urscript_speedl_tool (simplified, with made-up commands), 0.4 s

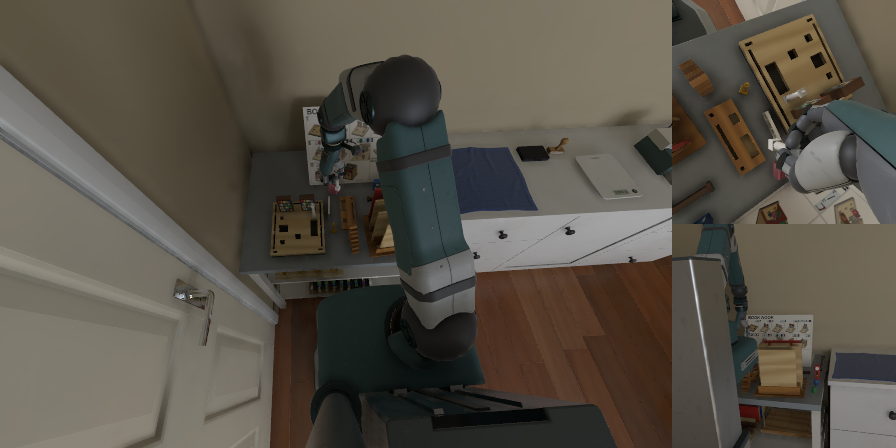R 27 685 566, 55 80 25, -74 60 -29, 0, tips 20 63 113, 23 73 100, 4 76 105. Base. Head -3 61. Camera 1651, 0 88 48, 100 0 0

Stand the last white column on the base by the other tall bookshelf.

speedl(in_tool([-0.031, 0.180, -0.135, -0.01, -0.30, -0.25]), a=5)
rq_move(255)
set_thumb([-0.002, -0.015, 0.003])
set_index([0.000, 0.000, 0.000])
set_middle([0.000, 0.000, 0.000])
set_base([0.000, 0.000, 0.000])
set_head([0.00, 0.00])
